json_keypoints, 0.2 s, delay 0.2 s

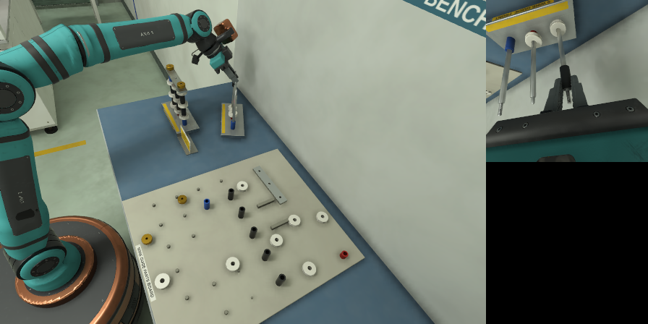R 892 5 164, 49 -39 -78, 62 79 0, 16. Base. Camera 304 -654 701, 48 45 -75, 76 -64 10
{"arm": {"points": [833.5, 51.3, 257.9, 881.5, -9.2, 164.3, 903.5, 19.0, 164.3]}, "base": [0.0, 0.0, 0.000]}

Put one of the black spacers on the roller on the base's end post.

{"arm": {"points": [833.1, 51.0, 171.7, 885.9, -3.2, 78.1, 898.4, 12.9, 78.1]}, "base": [-0.1, -0.2, 0.000]}
